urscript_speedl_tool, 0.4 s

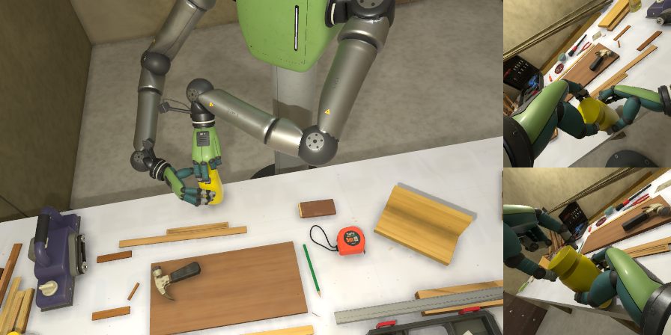R -198 941 612, 97 21 14, 14 0 -99, 65, tips 15 9 125, 21 90 128, 4 87 126, -13 88 122, -28 90 109. L -197 871 611, 0 100 -1, -2 1 100, 50, tips 16 -13 124, 24 -78 126, 5 -78 125, -10 -43 56, -22 -42 51. Camera 1019, -6 82 57, 100 7 0

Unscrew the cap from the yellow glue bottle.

speedl(in_tool([0.000, 0.000, 0.000, 0.00, 0.00, 0.00]), a=5) # right
rq_move(123) # right
set_thumb([0.000, 0.000, 0.000]) # right
set_index([0.000, 0.000, 0.000]) # right
set_middle([0.000, 0.000, 0.000]) # right
set_ring([0.000, 0.000, 0.000]) # right
set_little([0.000, 0.000, 0.000]) # right
speedl(in_tool([0.000, 0.000, 0.000, 0.00, 0.00, 0.00]), a=5) # left
rq_move(104) # left
set_thumb([-0.007, 0.058, 0.007]) # left
set_index([0.002, -0.034, 0.003]) # left
set_middle([-0.002, -0.036, 0.006]) # left
set_ring([0.000, 0.000, 0.000]) # left
set_little([0.000, 0.000, 0.000]) # left
